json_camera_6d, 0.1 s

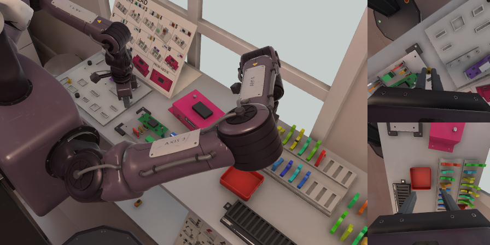R 207 42 1044, 0 63 78, 59 -63 51, 60. L -202 -72 1285, 0 63 78, -19 -76 62, 11. Base. Camera 1038, 0 -63 -77
{"right": {"position": [0.207, 0.042, 1.044], "rotation": [-0.810, -0.455, 0.369, 0.586, -0.629, 0.511], "gripper": 0.060}, "left": {"position": [-0.202, -0.072, 1.285], "rotation": [-0.982, 0.149, -0.120, -0.191, -0.765, 0.616], "gripper": 0.011}, "base": [0.000, 0.000, 0.000]}

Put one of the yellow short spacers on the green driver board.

{"right": {"position": [0.207, 0.042, 1.044], "rotation": [-0.810, -0.455, 0.369, 0.586, -0.629, 0.511], "gripper": 0.060}, "left": {"position": [-0.158, -0.053, 1.273], "rotation": [-0.998, 0.057, -0.041, -0.070, -0.781, 0.620], "gripper": 0.000}, "base": [0.000, 0.000, 0.000]}
